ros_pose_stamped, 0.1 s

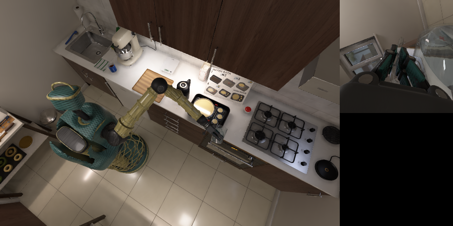R 547 -908 194, -14 -94 -32, 61 17 -77, 9. Base. Camera 48 -779 1544, 31 24 -92, 55 -83 -3
pose: {position: {x: 0.5470, y: -0.9075, z: 0.1939}, orientation: {x: 0.304, y: 0.752, z: -0.569, w: 0.138}}
gripper: {position: 0.0092}
base: {forward: 0.0000, left: 0.0000, turn_left: 0.000}

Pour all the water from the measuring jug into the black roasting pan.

pose: {position: {x: 0.5492, y: -0.9061, z: 0.1975}, orientation: {x: 0.298, y: 0.751, z: -0.574, w: 0.132}}
gripper: {position: 0.0000}
